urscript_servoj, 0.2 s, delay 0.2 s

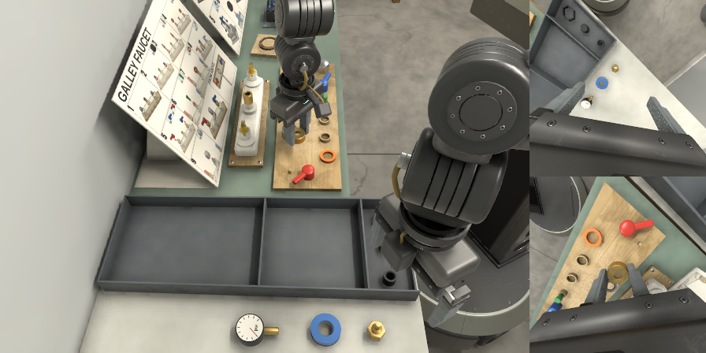R joints 103 17 -127 96 -56 9 -122, 537 -175 79, 0 0 -100, 94 34 0, 35. L joints 110 24 -110 78 -83 20 142, 602 250 239, 0 0 -100, 0 100 0, 110. Torso joints 785. Camera 838 406 761, -22 -58 -78, -90 42 -7
servoj([1.8039, 0.3018, -2.2167, 1.6812, -0.9786, 0.1578, -2.1320]) # right
rq_move(174) # right
servoj([1.9267, 0.4271, -1.9126, 1.3623, -1.4545, 0.3548, 2.4711]) # left
rq_move(0) # left
set_torso([0.785])

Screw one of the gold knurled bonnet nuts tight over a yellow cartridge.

servoj([1.9012, 0.3284, -2.2221, 1.5778, -1.0297, 0.3073, -2.2554]) # right
rq_move(190) # right
servoj([1.9266, 0.4266, -1.9129, 1.3612, -1.4544, 0.3550, 2.4705]) # left
